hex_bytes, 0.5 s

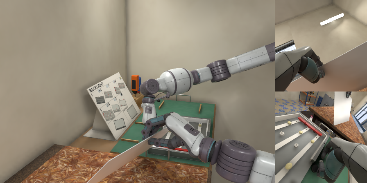R 63 580 1168, 2 99 12, -18 12 -98, 6, tips 24 39 133, 26 77 135, 8 54 93. L 37 348 697, -73 50 47, 42 87 -27, 0, tips 22 -46 152, 30 -62 153, 7 -64 154. Base. Camera 599, 0 28 96, 100 1 0

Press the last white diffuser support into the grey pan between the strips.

7FE800811800800800FFF80083E7FF8037D07FF800800800800800800800800800FFF800800800800800800800800800800800800
